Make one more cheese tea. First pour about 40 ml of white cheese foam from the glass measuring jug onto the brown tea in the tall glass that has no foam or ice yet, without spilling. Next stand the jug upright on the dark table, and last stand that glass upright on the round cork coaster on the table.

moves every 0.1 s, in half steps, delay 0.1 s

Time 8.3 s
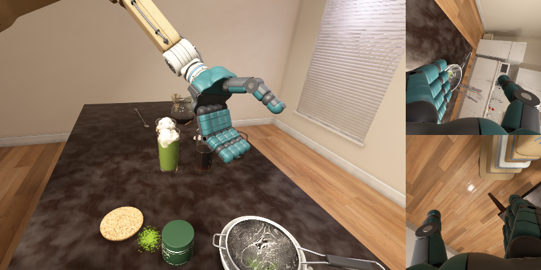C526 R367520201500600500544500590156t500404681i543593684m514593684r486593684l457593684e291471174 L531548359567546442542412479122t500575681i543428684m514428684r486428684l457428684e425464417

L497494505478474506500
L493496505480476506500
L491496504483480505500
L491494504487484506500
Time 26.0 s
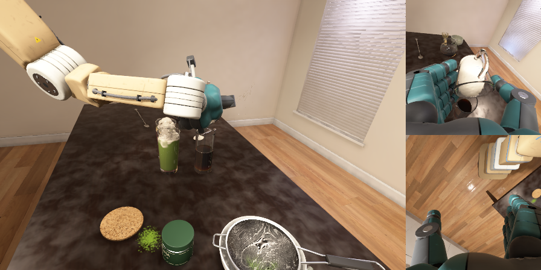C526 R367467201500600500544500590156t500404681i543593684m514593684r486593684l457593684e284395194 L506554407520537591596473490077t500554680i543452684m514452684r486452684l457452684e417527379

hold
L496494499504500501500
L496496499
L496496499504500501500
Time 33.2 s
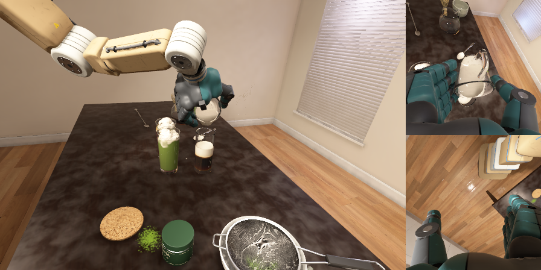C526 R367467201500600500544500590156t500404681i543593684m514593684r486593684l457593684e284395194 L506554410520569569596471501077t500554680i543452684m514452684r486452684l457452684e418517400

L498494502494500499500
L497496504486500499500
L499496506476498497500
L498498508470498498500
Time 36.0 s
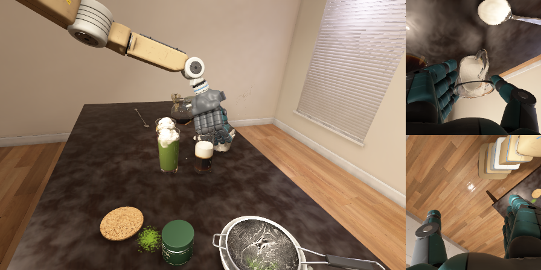C526 R367467201500600500544500590156t500404681i543593684m514593684r486593684l457593684e284396193 L524590437547588490537490592077t500554680i543452684m514452684r486452684l457452684e420500418

L496504499
hold
hold
hold
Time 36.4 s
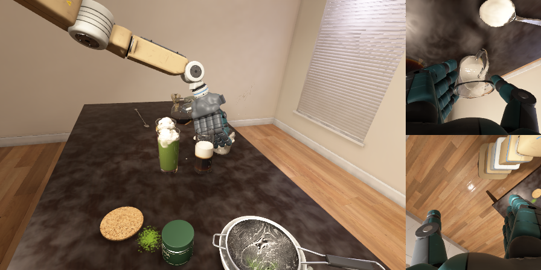C526 R367467201500600500544500590156t500404681i543593684m514593684r486593684l457593684e284396193 L524592438547588491538489592077t500554680i543452684m514452684r486452684l457452684e422501416

hold
hold
hold
hold
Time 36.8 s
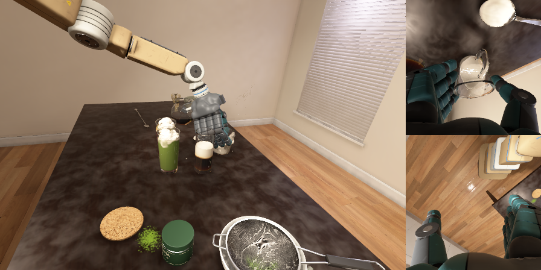C526 R367467201500600500544500590156t500404681i543593684m514593684r486593684l457593684e284395193 L524592438547588491538489592077t500555680i543452684m514452684r486452684l457452684e422501416

hold
hold
hold
hold
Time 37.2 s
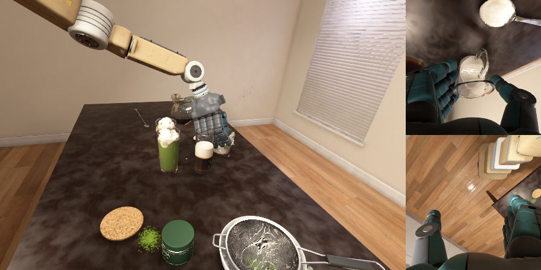C526 R367467201500600500544500590156t500404681i543593684m514593684r486593684l457593684e284395193 L524592438547588491538489592077t500555680i543452684m514452684r486452684l457452684e422501416

hold
hold
hold
hold
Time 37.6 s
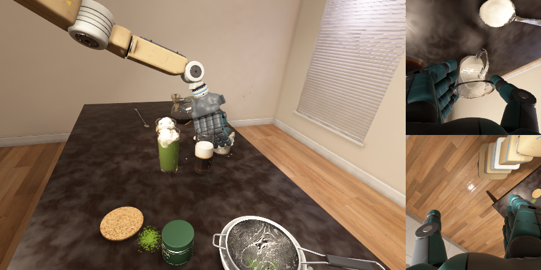C526 R367467201500600500544500590156t500404681i543593684m514593684r486593684l457593684e284395193 L524592438547588491538489592077t500555680i543452684m514452684r486452684l457452684e422501416

hold
hold
hold
hold
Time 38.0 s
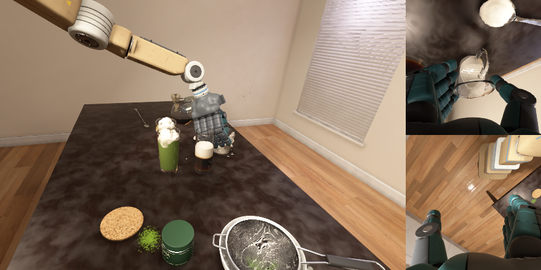C526 R367467201500600500544500590156t500404681i543593684m514593684r486593684l457593684e284395193 L524592438547588491538489592077t500555680i543452684m514452684r486452684l457452684e422501416

hold
hold
hold
hold
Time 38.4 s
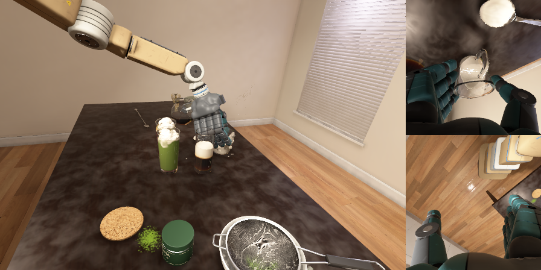C526 R367467201500600500544500590156t500404681i543593684m514593684r486593684l457593684e284395193 L524592438547588491538489592077t500555680i543452684m514452684r486452684l457452684e422501416

hold
hold
hold
hold
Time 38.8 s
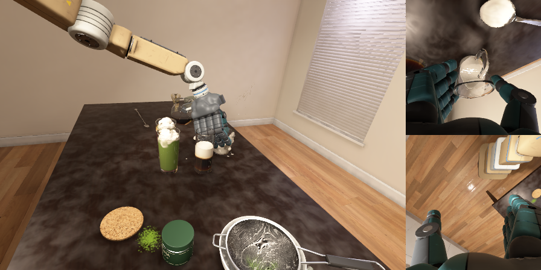C526 R367467201500600500544500590156t500404681i543593684m514593684r486593684l457593684e284395193 L524592438547588491538490592077t500555680i543452684m514452684r486452684l457452684e422501416

hold
hold
hold
hold
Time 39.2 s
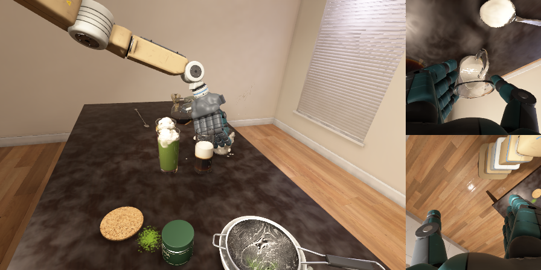C526 R367467201500600500544500590156t500404681i543593684m514593684r486593684l457593684e284395193 L524592438547588491538490592077t500555680i543452684m514452684r486452684l457452684e422501416

hold
hold
hold
hold
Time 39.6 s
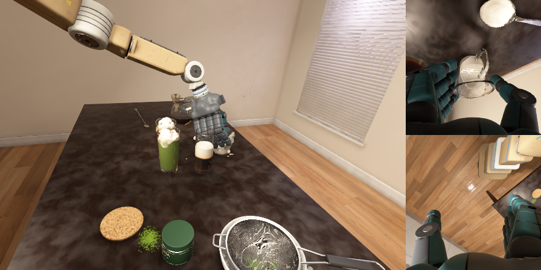C526 R367467201500600500544500590156t500404681i543593684m514593684r486593684l457593684e284395193 L524592438547588491538490592077t500555680i543452684m514452684r486452684l457452684e422501416

hold
hold
hold
hold
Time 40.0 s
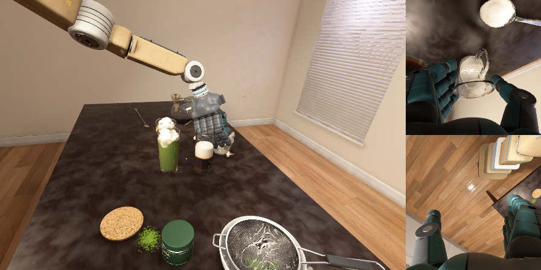C526 R367467201500600500544500590156t500404681i543593684m514593684r486593684l457593684e284395193 L524592438547588491538490592077t500555680i543452684m514452684r486452684l457452684e422501416

hold
hold
hold
hold
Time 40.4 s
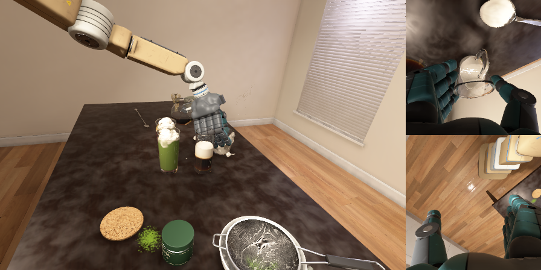C526 R367467201500600500544500590156t500404681i543593684m514593684r486593684l457593684e284395193 L524592438547588491538490592077t500555680i543452684m514452684r486452684l457452684e422501416

hold
L496498497t500475496i500512498m500511498r500512498l500511498
Lt500489499i500505499m500505499r500505499l500505499
Lt500501500i500499500m500499500r500499500l500499500
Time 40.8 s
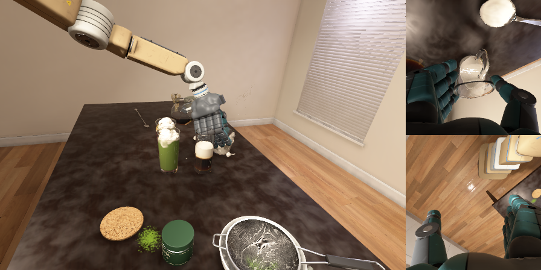C526 R367467201500600500544500590156t500404681i543593684m514593684r486593684l457593684e284395193 L524592438547588491538489592077t500555680i543452684m514452684r486452684l457452684e422501415

hold
L496496499t500501500i500498500m500498500r500498500l500498500
Lt500501500i500498500m500498500r500497500l500498500
Lt500503500i500496500m500496500r500496500l500496500
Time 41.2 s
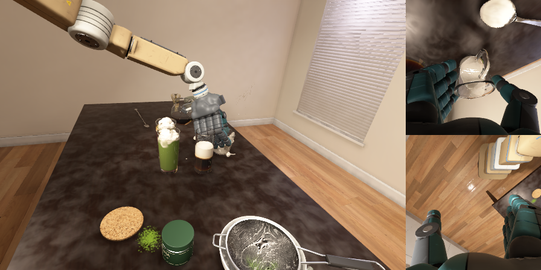C526 R367467201500600500544500590156t500404681i543593684m514593684r486593684l457593684e284395193 L524592438547588491538490592082t500558680i543450684m514450684r486450684l457450684e422501415

Lt500509500i500490500m500490500r500489500l500490500
Lt500513500i500488500m500488500r500488500l500488500
Lt500509500
Lt500503500
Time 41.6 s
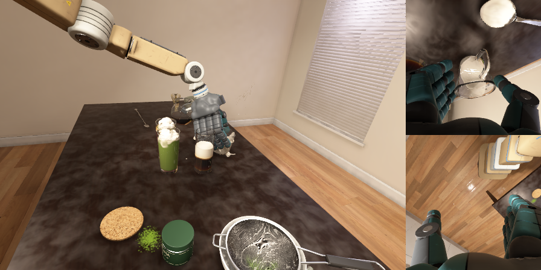C526 R367467201500600500544500590156t500404681i543593684m514593684r486593684l457593684e284395193 L524592437547588491538489592101t500566680i543440684m514440684r486440684l457440684e422501415

hold
Lt500499500
hold
hold
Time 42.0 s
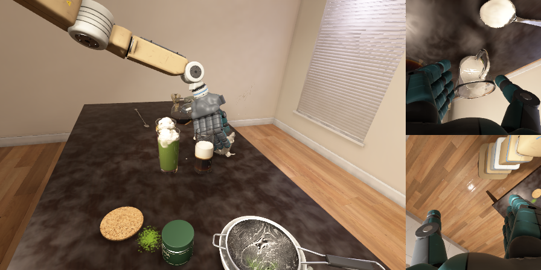C526 R367467201500600500544500590156t500404681i543593684m514593684r486593684l457593684e284395193 L524592438547588491538489592105t500567680i543437684m514437684r486437684l457437684e422501415

L494480499
L492462500
L487438502
L484418501498500500500
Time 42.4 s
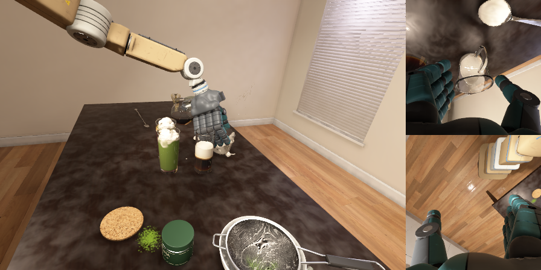C526 R367467201500600500544500590156t500404681i543593684m514593684r486593684l457593684e284395193 L523588438547588491537489592105t500567680i543437684m514437684r486437684l457437684e419500419

L480404498496494501500
L478394496495488505500
L475394481494482509500
L469404459493476513500
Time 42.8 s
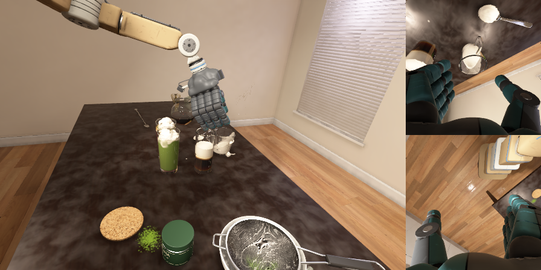C526 R367467201500600500544500590156t500404681i543593684m514593684r486593684l457593684e284395193 L519568438546589493531491595105t500567680i543437684m514437684r486437684l457437684e410489432

L462428433491472515500
L458454414491470515500
L457474406493470515500
L461486411495474513500
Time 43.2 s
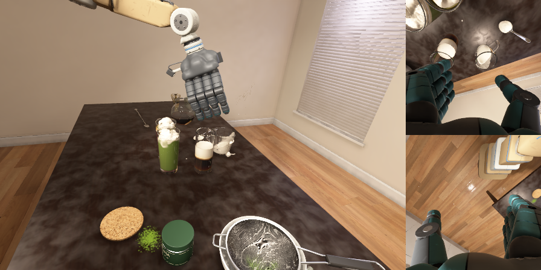C526 R367467201500600500544500590156t500404681i543593684m514593684r486593684l457593684e284395194 L513556425539592497513497599105t500567680i543437684m514437684r486437684l457437684e407475438

L465492420496478509500
L471494431496484507500
L478494449497490505500
L483494462497494504500
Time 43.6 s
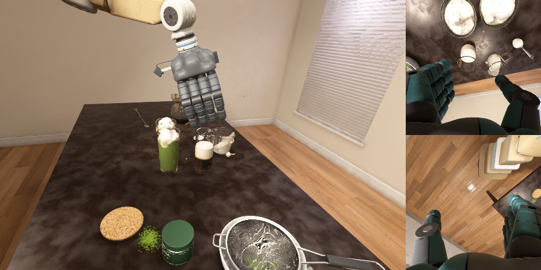C526 R367467201500600500544500590156t500404681i543593684m514593684r486593684l457593684e284395194 L505554407532595502496500600105t500567680i543437684m514437684r486437684l457437684e408478437

L488496477
hold
hold
hold
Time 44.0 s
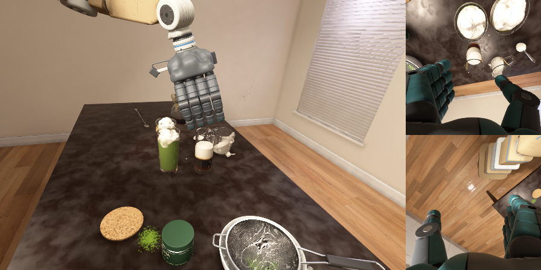C526 R367467201500600500544500590156t500404681i543593684m514593684r486593684l457593684e284395194 L503554403531595502494500600105t500567680i543437684m514437684r486437684l457437684e408480436

L498514500
L498536502
L500558502500498500500
L501566504
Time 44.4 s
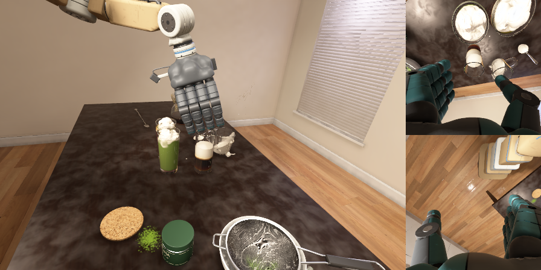C526 R367467201500600500544500590156t500404681i543593684m514593684r486593684l457593684e284395194 L503560404531595501494500600105t500567680i543437684m514437684r486437684l457437684e408485435

L502564502
L502554500
L500536498
L498524498
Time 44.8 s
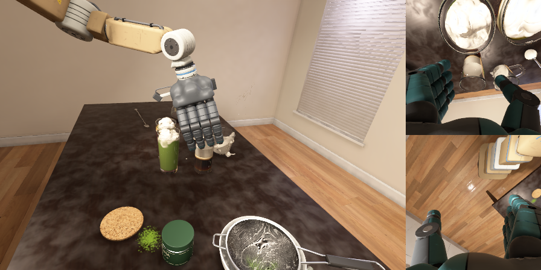C526 R367467201500600500544500590156t500404681i543593684m514593684r486593684l457593684e284395194 L504574404530595501493501600105t500567680i543437684m514437684r486437684l457437684e406497429

L500510500
hold
hold
hold
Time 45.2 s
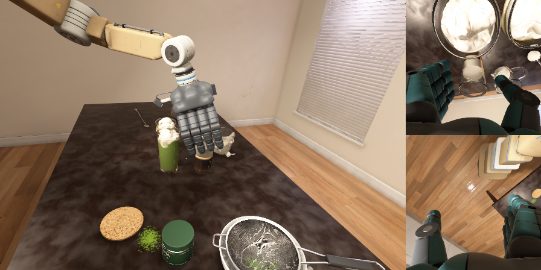C526 R367467201500600500544500590156t500404681i543593684m514593684r486593684l457593684e284395194 L505576404531595502493500600105t500567680i543437684m514437684r486437684l457437684e406500427

Lt500494500i500505500m500505500r500505500l500505500
L496496499t500488500i500511500m500511500r500511500l500511500
Lt500487500i500512500m500512500r500512500l500512500
Lt500487500i500512500m500512500r500512500l500512500
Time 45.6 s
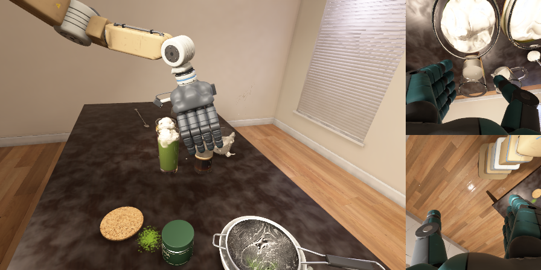C526 R367467201500600500544500590156t500404681i543593684m514593684r486593684l457593684e284395194 L505576404531595502493500600092t500561680i543444684m514444684r486444684l457444684e406500427

Lt500488500i500512500m500512500r500512500l500512500
Lt500488500i500512500m500512500r500512500l500512500
Lt500488500i500512500m500512500r500512500l500512500
Lt500488500i500505500m500505500r500505500l500505500
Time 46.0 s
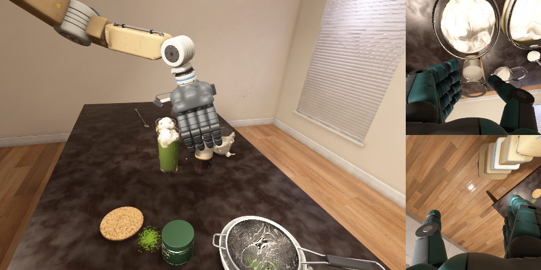C526 R367467201500600500544500590156t500404681i543593684m514593684r486593684l457593684e284395194 L505576404531595502493500600065t500548680i543458684m514458684r486458684l457458684e406500427

Lt500494500i500506500m500506500r500499500l500506500
Li500502499m500502499r500503499l500502499
Lt500488497i500507498m500507498r500508498l500507498
Lt500478495i500511498m500511498r500511498l500511498
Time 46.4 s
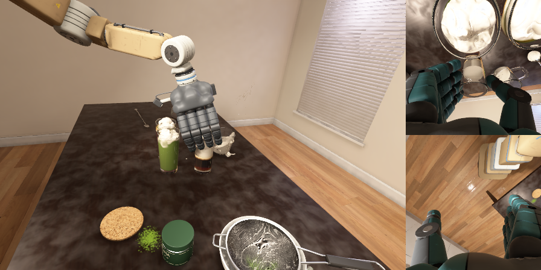C526 R367467201500600500544500590156t500404681i543593684m514593684r486593684l457593684e284395194 L505576404531595502493500600056t500544680i543462684m514462684r486461684l457462684e406500427

Lt500475494i500511498m500511498r500512498l500511498
Lt500475494i500512498m500512498r500513498l500512498
hold
Lt500475493
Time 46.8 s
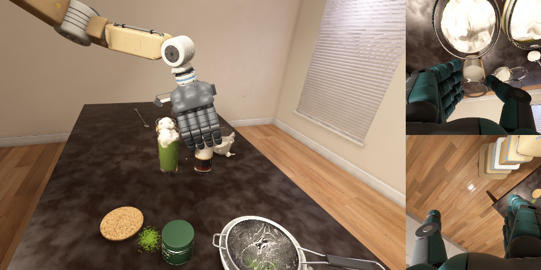C526 R367467201500600500544500590156t500404681i543593684m514593684r486593684l457593684e284395194 L505576404531595502493501600054t500542680i543463684m514463684r486463684l457463684e406500427

hold
hold
hold
hold
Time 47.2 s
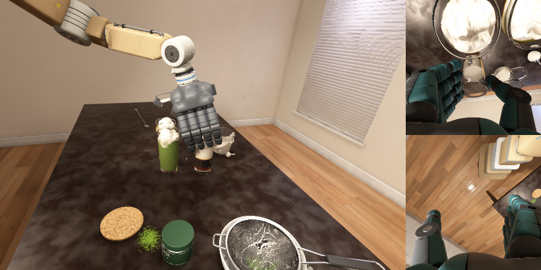C526 R367467201500600500544500590156t500404681i543593684m514593684r486593684l457593684e284395194 L505576404531595501493501600054t500542680i543463684m514463684r486463684l457463684e406500427

hold
L498480500
L496466497
L495450485500506500500
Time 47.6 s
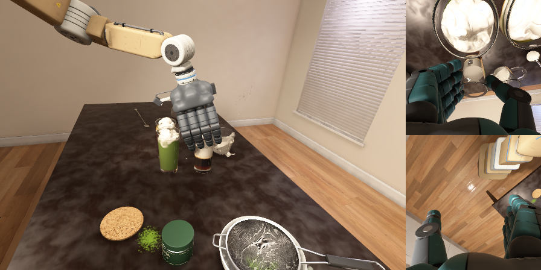C526 R367467201500600500544500590156t500404681i543593684m514593684r486593684l457593684e284395194 L505575404531595502493500600054t500542680i543463684m514463684r486463684l457463684e406500427

L490442467500510500500
L485448444500518500500
L478460424502524500500
L475474411500530500500
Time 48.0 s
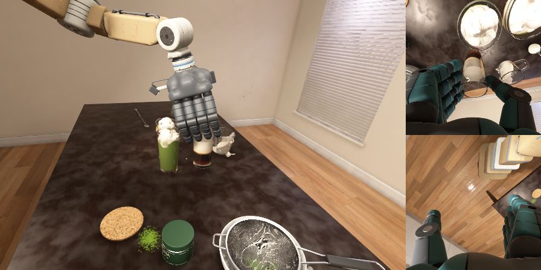C526 R367467201500600500544500590156t500404681i543593684m514593684r486593684l457593684e284395193 L502565396530595499503500600054t500542680i543463684m514463684r486463684l457463684e407494430

L474484407500534500500
L469492408500536500500
L463492411500538500500
L457494420498538500500
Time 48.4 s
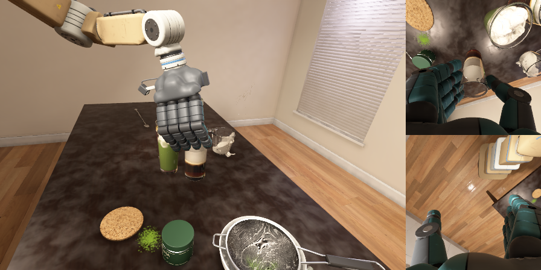C526 R367467201500600500544500590156t500404681i543593684m514593684r486593684l457593684e284395194 L497563376529595492528499596054t500542680i543463684m514463684r486463684l457463684e407501426

L450494425498540500500
L442494431500538502500
L433494436500538502500
L426496441498538502500
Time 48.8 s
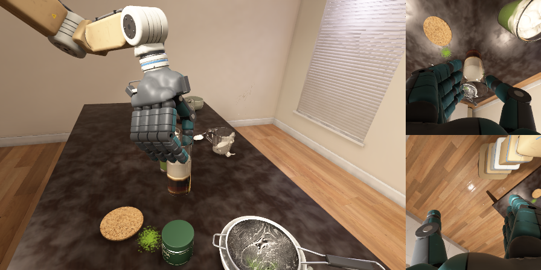C526 R367467201500600500544500590156t500404681i543593684m514593684r486593684l457593684e284395194 L486563360526595484555499584054t500542680i543463684m514463684r486463684l457463684e404508421

L419498447498538502500
L418498453500534502500
L419502455500532500500
L430506462500524500500
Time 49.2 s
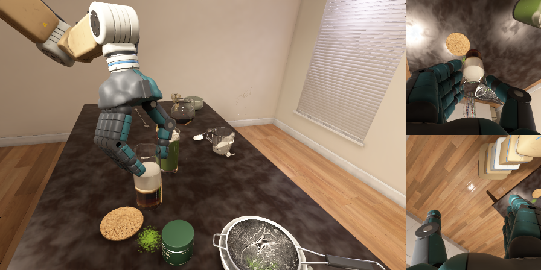C526 R367467201500600500544500590156t500404681i543593684m514593684r486593684l457593684e284395194 L469564349520595478575500566054t500542680i543463684m514463684r486463684l457463684e397515419

L439510468500518502500
L454516477500514502500
L468522486500508502500
L481522492498504502500
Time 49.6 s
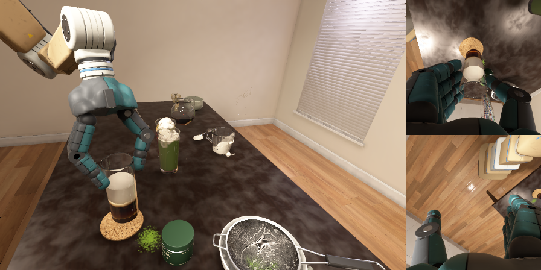C526 R367467201500600500544500590156t500404681i543593684m514593684r486593684l457593684e284394194 L457568343517595475583500555054t500542680i543463684m514463684r486463684l457463684e387523413

L490516498
L496506501
L498498502
L498496502500500500500
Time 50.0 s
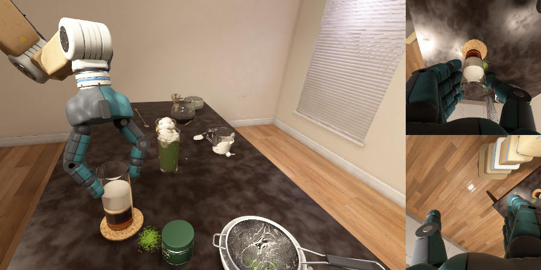C526 R367467201500600500544500590156t500404681i543593684m514593684r486593684l457593684e284395194 L456571342516595474584501555054t500542680i543463684m514463684r486463684l457463684e383526410

hold
L498494500
hold
L500496502
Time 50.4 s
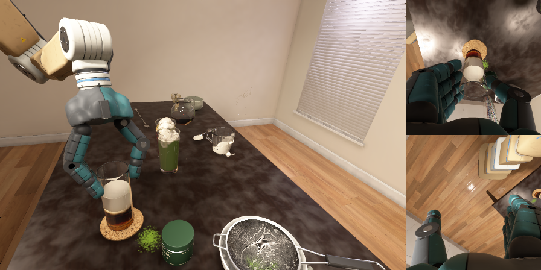C526 R367467201500600500544500590156t500404681i543593684m514593684r486593684l457593684e284395194 L456572342516595474584501555054t500542680i543463684m514463684r486463684l457463684e383526410

L498498508
L496500509
L496502511
L496502511t500476494m500513497
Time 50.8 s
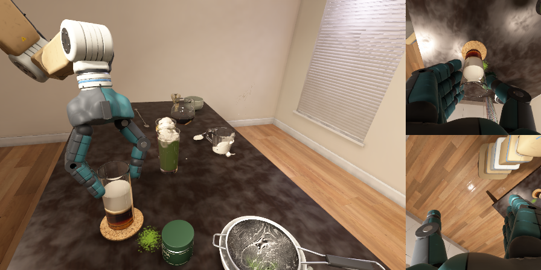C526 R367467201500600500544500590156t500404681i543593684m514593684r486593684l457593684e284395194 L456572343516595474584501555054t500542680i543463684m514463684r486463684l457463684e382526411

L496504507
L499504504
L500506502
L498506502
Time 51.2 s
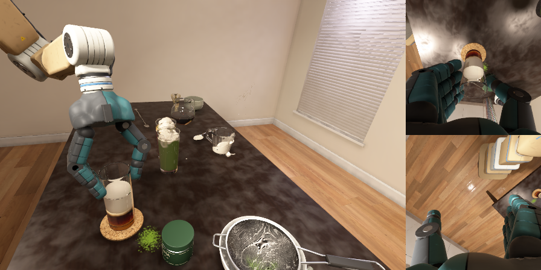C526 R367467201500600500544500590156t500404681i543593684m514593684r486593684l457593684e284395194 L456574344516595474584501554054t500542680i543463684m514463684r486463684l457463684e381525412

L498506500
L498494502
hold
hold
